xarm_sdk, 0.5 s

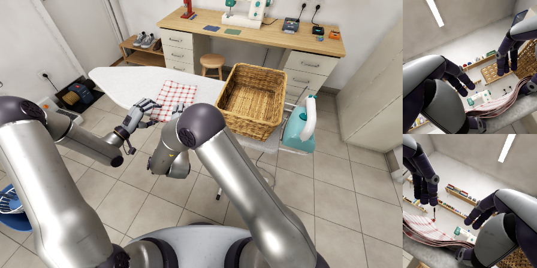R 547 90 916, 88 0 -47, 47 -4 88, 47, tips 17 23 137, 25 85 139, 5 88 138, -15 83 135. L 562 195 910, 66 -60 -46, -42 22 -88, 55, tips 17 -15 138, 26 -88 139, 5 -85 139, -15 -89 135. Camera 44 -1 1436, 61 0 -79, -1 -100 0
right.set_servo_cartesian([547.1, 90.3, 916.4, 118.0, -2.3, 88.9])
right.set_gripper_position(375)
right.move_thumb(16.8, 23.1, 136.9)
right.move_index(25.5, 84.8, 138.9)
right.move_middle(5.5, 87.7, 138.4)
right.move_ring(-14.7, 83.3, 134.5)
left.set_servo_cartesian([562.4, 195.4, 910.0, -117.4, -6.1, -129.3])
left.set_gripper_position(442)
left.move_thumb(16.6, -15.1, 137.6)
left.move_index(25.8, -88.4, 139.0)
left.move_middle(5.5, -84.6, 138.5)
left.move_ring(-15.2, -89.1, 134.9)

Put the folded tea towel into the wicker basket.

right.set_servo_cartesian([522.5, 95.1, 917.5, 118.2, -2.2, 88.9])
right.set_gripper_position(532)
right.move_thumb(16.0, 6.4, 135.9)
right.move_index(25.7, 90.0, 137.4)
right.move_middle(5.5, 89.6, 137.4)
right.move_ring(-15.7, 90.3, 133.5)
left.set_servo_cartesian([560.2, 196.4, 905.4, -117.4, -6.1, -129.3])
left.set_gripper_position(517)
left.move_thumb(16.9, -10.6, 137.3)
left.move_index(25.8, -92.2, 137.7)
left.move_middle(5.5, -91.7, 138.0)
left.move_ring(-15.6, -92.2, 134.0)
